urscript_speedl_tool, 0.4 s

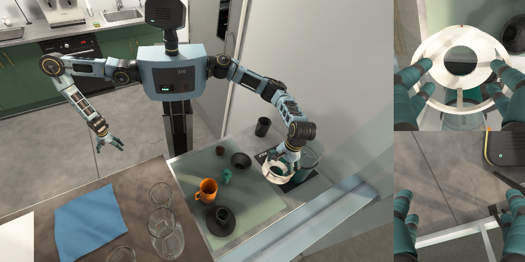R -509 937 687, 0 100 0, 99 0 13, 112, tips 19 -66 131, 19 66 131, -19 66 131, -19 -66 131. L 364 706 432, 0 100 -1, -50 1 87, 72, tips 17 47 132, 19 -41 132, -19 -42 132, -19 46 131. Base. Camera 965, 1 75 66, 100 -1 0

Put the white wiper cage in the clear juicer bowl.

speedl(in_tool([0.000, 0.001, 0.000, 0.00, 0.00, 0.00]), a=5) # right
rq_move(0) # right
set_thumb([0.000, 0.000, 0.000]) # right
set_index([0.000, 0.000, 0.000]) # right
set_middle([0.000, 0.000, 0.000]) # right
set_ring([0.000, 0.000, 0.000]) # right
speedl(in_tool([-0.207, 0.017, -0.117, 0.01, -0.01, 0.05]), a=5) # left
rq_move(0) # left
set_thumb([0.000, 0.000, 0.000]) # left
set_index([0.000, 0.000, 0.000]) # left
set_middle([0.000, 0.000, 0.000]) # left
set_ring([0.000, 0.000, 0.000]) # left
set_base([0.000, 0.000, 0.000])
